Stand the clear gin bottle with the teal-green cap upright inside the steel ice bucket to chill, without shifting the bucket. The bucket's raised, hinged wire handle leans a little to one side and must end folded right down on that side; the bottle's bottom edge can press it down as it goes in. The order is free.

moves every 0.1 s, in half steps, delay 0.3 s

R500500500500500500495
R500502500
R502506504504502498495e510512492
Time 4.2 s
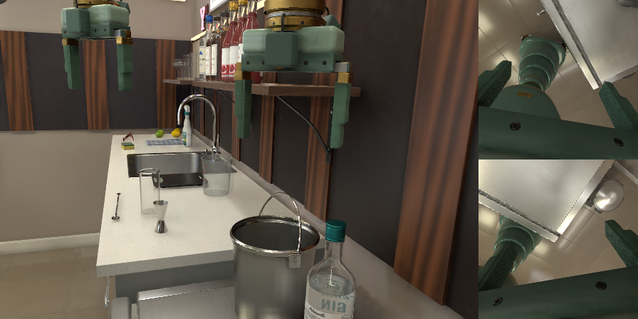C512 R512518367500600501589500454110e483452301 L436505416500600500589500454110e366467423

R506514508508502494500e520524483 L498498498
R510524512512504492495e527536477 L498498498
R514536516514506490500e529540477
R519544520518508488495
R519552524520508485500
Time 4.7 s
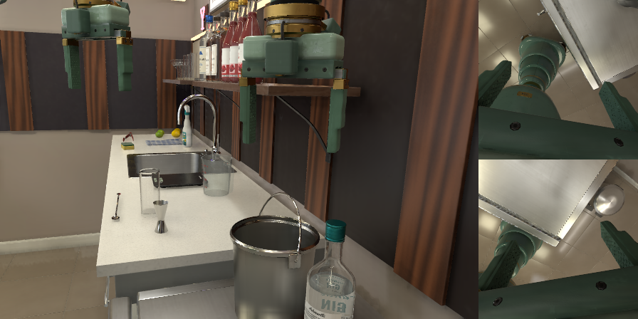C512 R514521368504600505588499453095e487456298 L436505416500600500589500454110e366467424

R521556527524508483495
R523558529526508483500
R523558531526510483495
R525560533528510481500
R527560537527510479495
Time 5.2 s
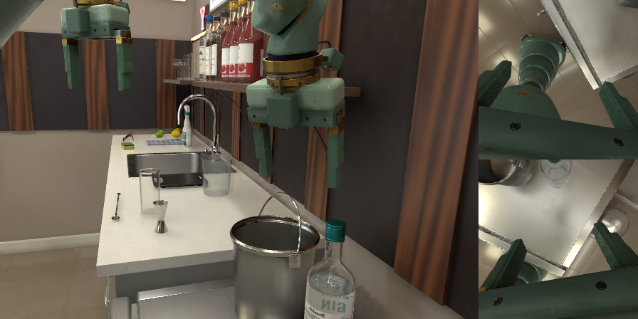C512 R519533374516597521585497447085e492464295 L436505416500600500589500454110e366467424

R527554537528510481500e524548503
R529550535526508483495
R529546533526508483500
R529540531524508483495
R525536525520508485500
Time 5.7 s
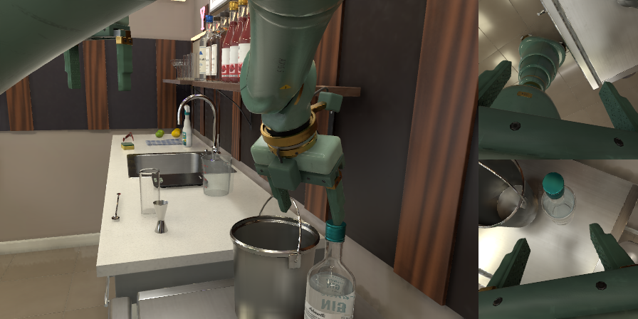C512 R527550384535584541579498438070e499477295 L436505416500600500589500454110e366467423

R521530521516506488496
R516522516514506490500
R510514510510504494500
R506506504
R502502502502500498500
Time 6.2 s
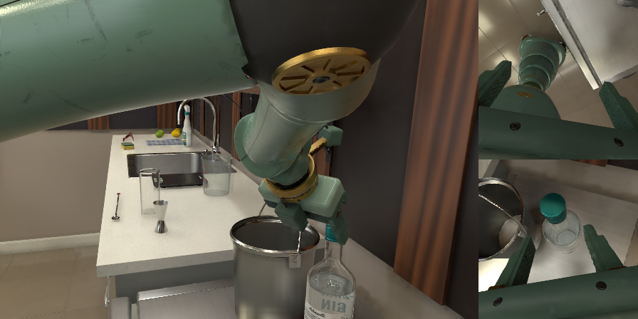C512 R532558391546573551575500434061e503488296 L436505416500600500589500454110e366467423

R500500500
hold
hold
R500502500
R502504504
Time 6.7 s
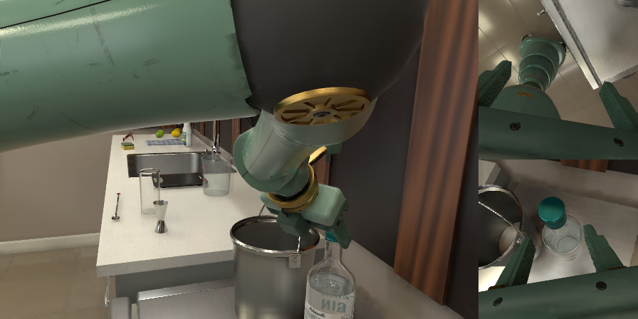C512 R534560392548570553574500433061e504492297 L436505416500600500589500454110e366467423

R506510508
R510514512
R512520516
R512522518
R512524518
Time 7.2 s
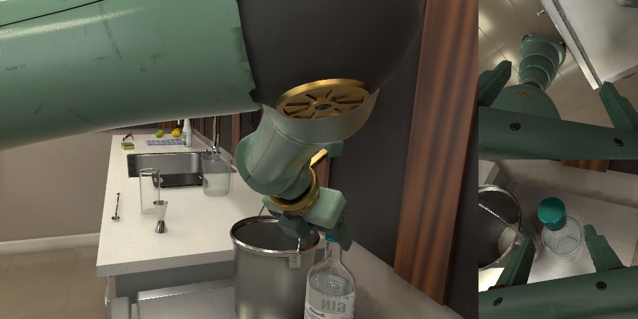C512 R535562393548570553574500433061e505491298 L436505416500600500589500454110e366467423

R515524520
R514524518
R514522516
R510516512
R506512508
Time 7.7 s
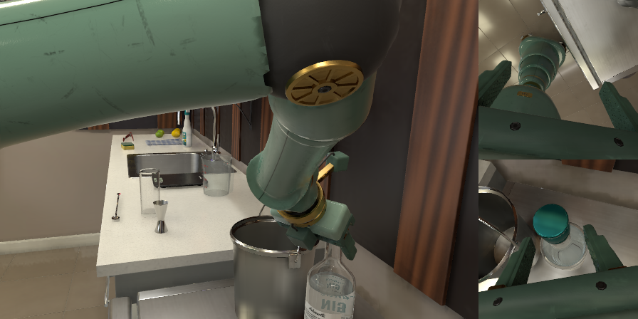C512 R538568398548570553574500433061e506490307 L436505416500600500589500454110e366467423

R504506504
hold
hold
R498498498500500500460
R498498498500500500460
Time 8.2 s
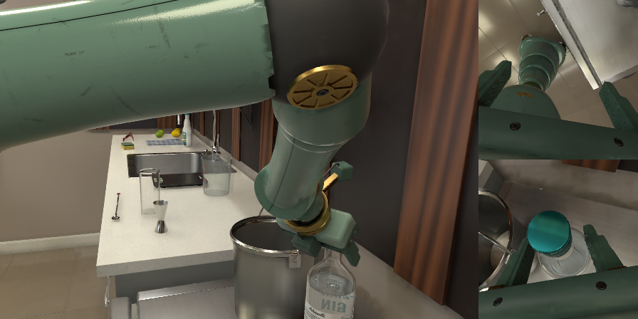C512 R541572400548570553574500433061e507491313 L436505416500600500589500454110e366467423

R498500500500500500460
R500500500500500500471
hold
hold
R500496500
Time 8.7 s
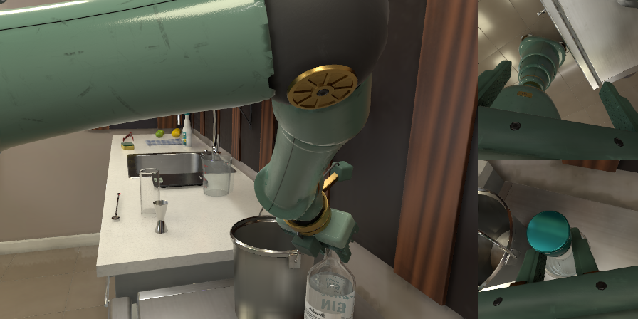C512 R541572400548570553574500433029e507491312 L436505416500600500589500454110e366467423

R498492500
R498484500
R496474500
R496460500
R494454500
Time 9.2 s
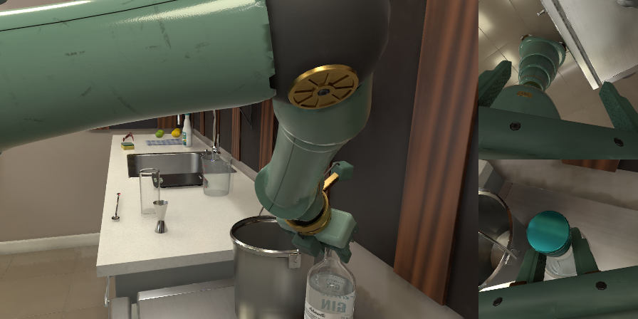C512 R541572400548570553574500433029e507491312 L436505416500600500589500454110e366467423

R494444498
R494440498
R494436498
R492436500
R490430498
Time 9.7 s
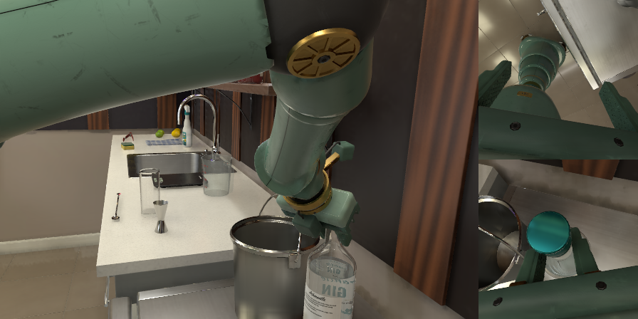C512 R540561400548571552574500433029e505485309 L436505416500600500589500454110e366467423

R488426498
R486420496
R484418496
R480418497
R478420499
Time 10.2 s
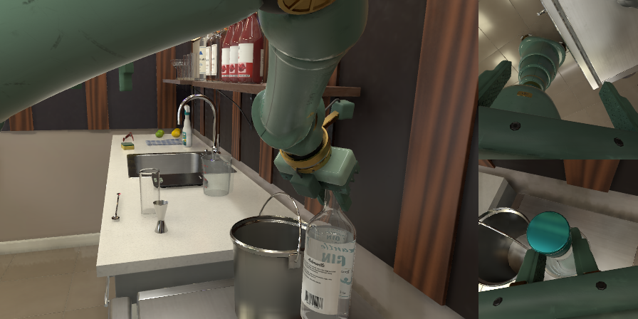C512 R538547400547571552574500433029e502478306 L436505416500600500589500454110e366467423

R474418501
R470418503
R464422509
R460428515
R457434525
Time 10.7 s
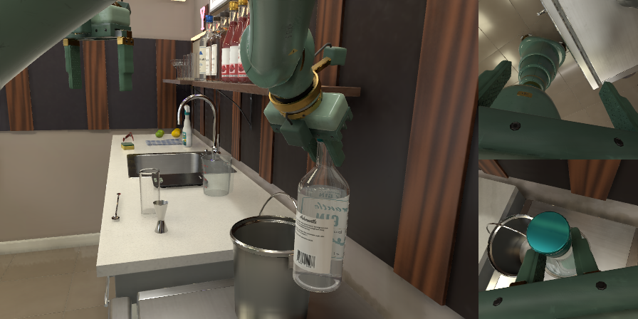C512 R533526399548571552574500433029e495466302 L436505416500600500589500454110e366467423

R455438533
R455452541e483472536
R457464547e499492542
R461474553e509506546
R467478557e509510550
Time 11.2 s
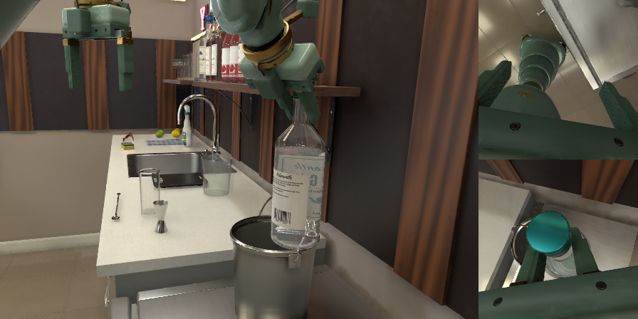C512 R523513406548571552574500432029e489457306 L436505416500600500589500454110e366467423

R471484555e507510550
R475488549e505508548
R477490545e503508546
R481492545e503512546
R485492540e505514542
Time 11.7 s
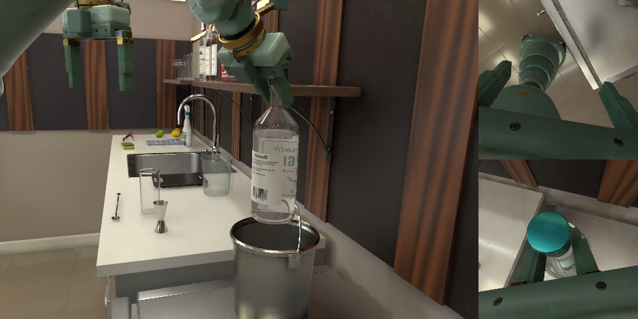C512 R515509422548570552574500432029e490457321 L436505416500600500589500454110e366467423

R487494534e505514536
R489492526e505514528
R489494520e503512524
R492490514e502508516
R494492508e502508510
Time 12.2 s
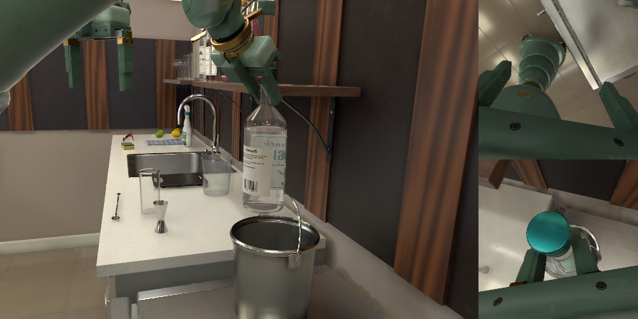C512 R512509432548570552574500432029e491460330 L436505416500600500589500454110e366467423

R496492500
hold
hold
hold
hold
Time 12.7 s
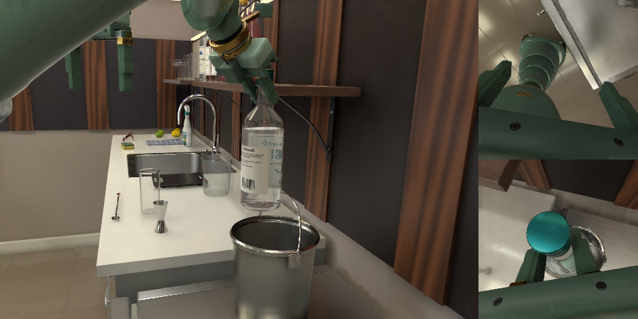C512 R511509435548571552574500433029e492463334 L436505416500600500589500454110e366467423

hold
R494490496
hold
R494490496
R496490496
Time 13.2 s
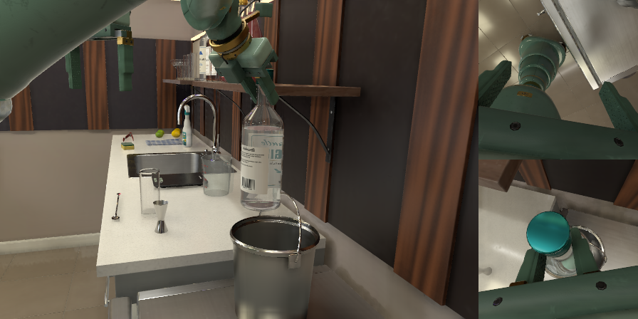C512 R511509435548570552574500433029e492463334 L436505416500600500589500454110e366467423

hold
hold
hold
R498490498e506506502
Re508510502
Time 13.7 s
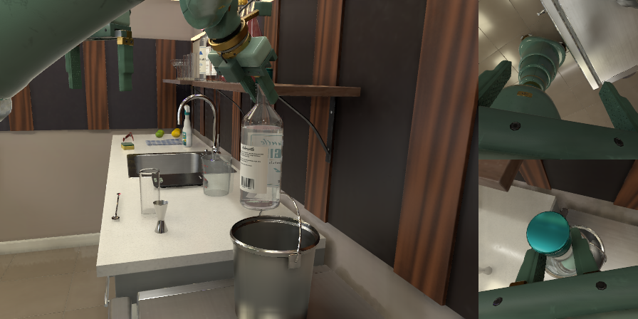C512 R511509435548570552574500433029e492463334 L436505416500600500589500454110e366467423

R502492500
R504494500
R508492500e506510502
R506492500
R506492500
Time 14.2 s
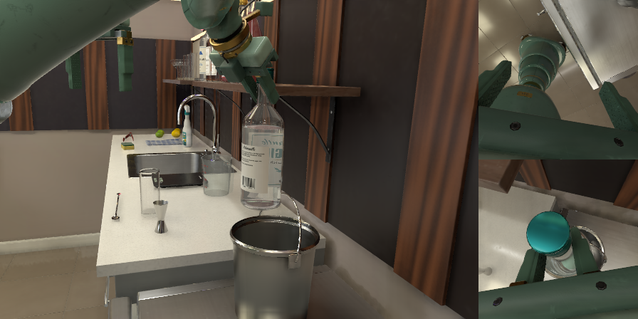C512 R512509435548570552574500433029e493464335 L436505416500600500589500454110e366467424

R506490500
R506492500
R506492500
R508492502
R508492502
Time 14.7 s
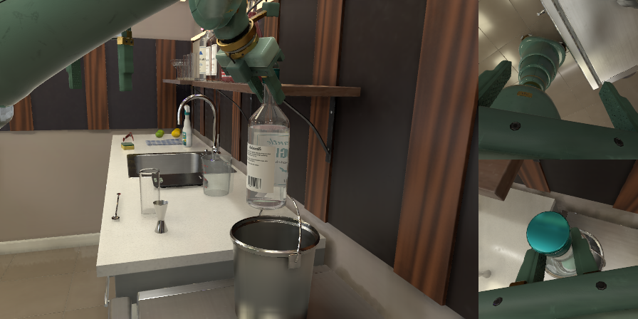C512 R514509436548570552574500433029e494466335 L436505416500600500589500454110e366467423

R506494502
R506494500
R506494500
R506494500
R506494500
